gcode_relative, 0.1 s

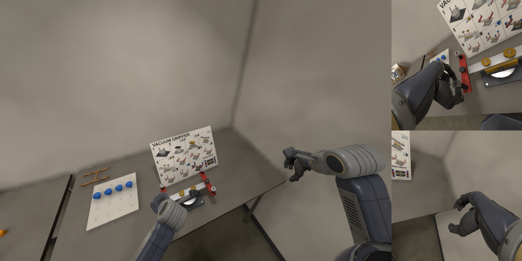R 393 -392 366, 0 0 -100, 92 -39 0, 44, tips 15 18 124, 24 76 125, 6 76 125, -10 40 66, -22 39 59. L 377 105 158, 0 1 -100, -82 -57 0, 9, tips 18 -30 107, 18 -63 108, 7 -45 63, -10 -43 56, -22 -41 51. Base. Camera 119 -7 802, 79 -5 -61, -7 -100 0

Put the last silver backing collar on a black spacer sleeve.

T1 G91 G1 X0.0 Y0.0 Z0.0 A0.0 B0.0 C0.0 S44.2
T2 G91 G1 X0.0 Y0.4 Z-1.0 A0.0 B0.0 C0.0 S0.0
